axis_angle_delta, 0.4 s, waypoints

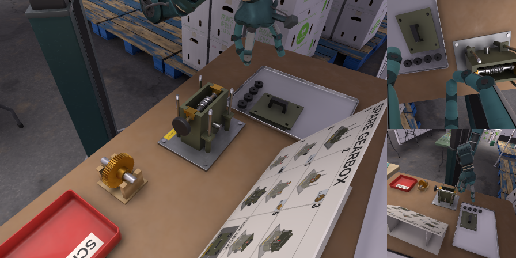R 381 -316 220, 1 0 -100, -100 -6 -1, 60, tips 0 -94 149, 10 6 153, -9 5 153. Base. Camera 120 -893 571, 14 69 -70, 98 -19 1

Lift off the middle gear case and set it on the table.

position: -8.8 0.0 -0.6; rotation: 0.00 0.02 -1.00 28.1; gripper: 5.9; thumb: 0.0 0.0 0.0; index: 0.0 0.0 0.0; middle: 0.0 0.0 0.0
base: 0.0 0.0 0.0
